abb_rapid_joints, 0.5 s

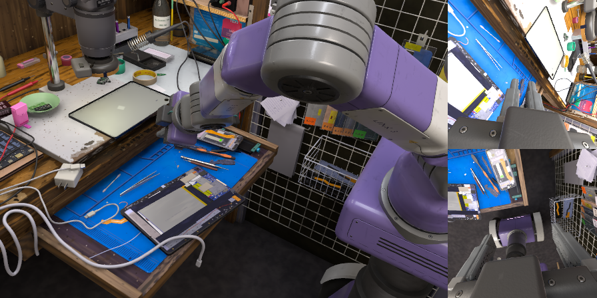R joints -18 22 -4 101 -20 64 24, 438 -129 333, 0 0 -100, 0 -100 0, 94. L joints 46 38 38 121 18 -12 -12, 533 191 197, 66 -33 -67, 35 -66 66, 14. Torso joints 211. Camera 87 770 698, 37 -71 -60, -85 -52 9
T_ROB_R: MoveAbsJ [-17.7,21.6,-4.1,100.9,-20.0,63.9,23.6], vmax, fine, tool0;
T_ROB_R: g_MoveTo 94.0;
T_ROB_L: MoveAbsJ [46.2,38.2,38.4,121.0,18.1,-12.0,-11.5], vmax, fine, tool0;
T_ROB_L: g_MoveTo 14.2;
Set_torso [211.4];

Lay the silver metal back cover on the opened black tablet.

T_ROB_L: MoveAbsJ [53.0,64.4,51.2,121.6,1.8,-41.2,-4.7], vmax, fine, tool0;
